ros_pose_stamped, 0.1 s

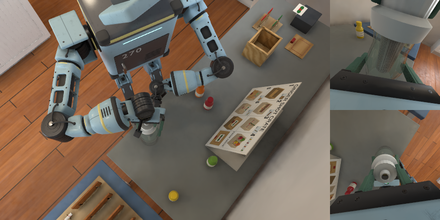R 393 -131 217, 0 0 -100, -51 -86 0, 56. L 392 -131 100, 72 -61 -34, -64 -77 0, 93. Base. Camera 720 -220 1219, -32 17 -93, 47 88 0
right_pose: {position: {x: 0.3927, y: -0.1309, z: 0.2174}, orientation: {x: -0.964, y: 0.265, z: 0.002, w: 0.001}}
right_gripper: {position: 0.0563}
left_pose: {position: {x: 0.3924, y: -0.1309, z: 0.1001}, orientation: {x: 0.769, y: -0.279, z: 0.540, w: 0.198}}
left_gripper: {position: 0.0932}
base: {forward: 0.0000, left: 0.0000, turn_left: 0.000}

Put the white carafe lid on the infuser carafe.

right_pose: {position: {x: 0.3935, y: -0.1313, z: 0.2144}, orientation: {x: -0.916, y: 0.400, z: -0.002, w: 0.000}}
right_gripper: {position: 0.0463}
left_pose: {position: {x: 0.3926, y: -0.1313, z: 0.1001}, orientation: {x: 0.771, y: -0.279, z: 0.538, w: 0.197}}
left_gripper: {position: 0.0841}
base: {forward: -0.0002, left: -0.0002, turn_left: 0.000}
